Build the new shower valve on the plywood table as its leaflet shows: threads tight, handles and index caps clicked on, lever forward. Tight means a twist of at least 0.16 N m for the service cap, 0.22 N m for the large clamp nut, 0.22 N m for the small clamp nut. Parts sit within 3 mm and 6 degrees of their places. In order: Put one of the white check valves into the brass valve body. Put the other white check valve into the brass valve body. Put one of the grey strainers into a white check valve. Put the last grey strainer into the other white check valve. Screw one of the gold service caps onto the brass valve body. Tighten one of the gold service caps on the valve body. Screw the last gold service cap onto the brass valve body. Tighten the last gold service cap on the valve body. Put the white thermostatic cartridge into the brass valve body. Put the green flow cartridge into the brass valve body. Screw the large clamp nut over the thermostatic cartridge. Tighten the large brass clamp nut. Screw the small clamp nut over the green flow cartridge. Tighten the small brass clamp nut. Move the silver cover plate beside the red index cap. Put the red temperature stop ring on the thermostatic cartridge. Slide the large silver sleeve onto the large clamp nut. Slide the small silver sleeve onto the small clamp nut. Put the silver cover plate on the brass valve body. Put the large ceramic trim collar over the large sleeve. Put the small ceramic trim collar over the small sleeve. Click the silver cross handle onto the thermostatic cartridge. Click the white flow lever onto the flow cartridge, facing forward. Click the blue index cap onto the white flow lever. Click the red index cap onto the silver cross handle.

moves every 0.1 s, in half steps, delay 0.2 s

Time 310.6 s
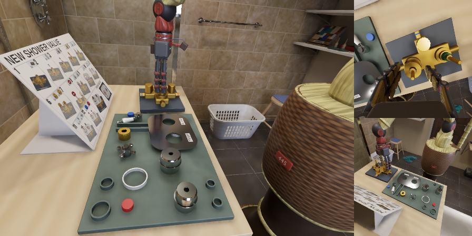C531 R490568432500600499512500599067e559428396

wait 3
R502496499500500500460
R502496499500500500460
R502496499500500500460
hold
hold
R502496499500500500460
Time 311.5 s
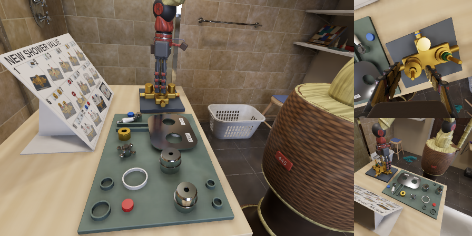C531 R490568432501600499512501599067e559428396

R502496499500500500460
R502496499500500500460
R502496499502500500490
R502496499502500500490
